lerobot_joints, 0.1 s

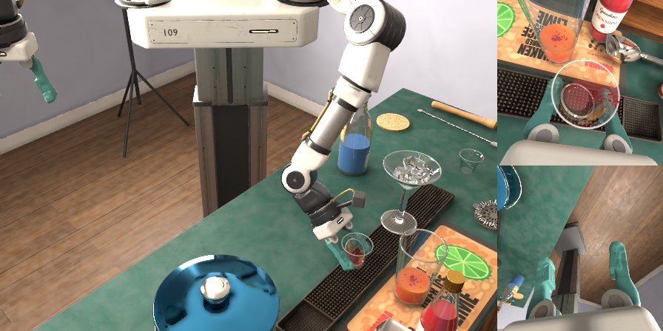R joints 60 47 64 92 135 -70 -167, 493 -298 458, 0 0 -100, 0 -100 0, 72. L joints 28 101 32 82 32 -67 146, 495 261 89, 51 57 -65, 73 -69 -3, 44. Torso joints 916. Camera 1167 49 824, -80 0 -60, 1 100 -1
{"right_j1.pos": 60.4, "right_j2.pos": 47.5, "right_j3.pos": 64.4, "right_j4.pos": 92.4, "right_j5.pos": 134.9, "right_j6.pos": -69.7, "right_j7.pos": -166.5, "right_grip.pos": 100, "left_j1.pos": 27.8, "left_j2.pos": 101.4, "left_j3.pos": 32.0, "left_j4.pos": 82.1, "left_j5.pos": 31.9, "left_j6.pos": -67.2, "left_j7.pos": 146.1, "left_grip.pos": 61, "t1.pos": 916.3}

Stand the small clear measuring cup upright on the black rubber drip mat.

{"right_j1.pos": 60.3, "right_j2.pos": 47.5, "right_j3.pos": 64.3, "right_j4.pos": 92.4, "right_j5.pos": 134.9, "right_j6.pos": -69.7, "right_j7.pos": -166.5, "right_grip.pos": 100, "left_j1.pos": 26.9, "left_j2.pos": 107.2, "left_j3.pos": 30.9, "left_j4.pos": 75.6, "left_j5.pos": 28.5, "left_j6.pos": -64.4, "left_j7.pos": 149.2, "left_grip.pos": 48, "t1.pos": 916.4}
